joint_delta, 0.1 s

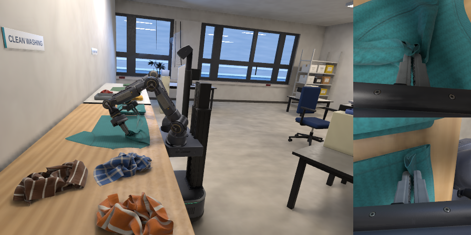R joints 9 26 11 97 -20 95 -76, 341 -252 831, -58 0 -81, -81 0 58, 5. L joints -31 44 -33 81 -16 98 -25, 417 232 840, -54 34 -77, 53 85 0, 3. Torso joints 338. Base. Camera 376 1491 1318, -21 -94 -28, -98 20 7

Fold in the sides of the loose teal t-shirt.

R501502500499500499499502 L503509502495497498496497 B500500500
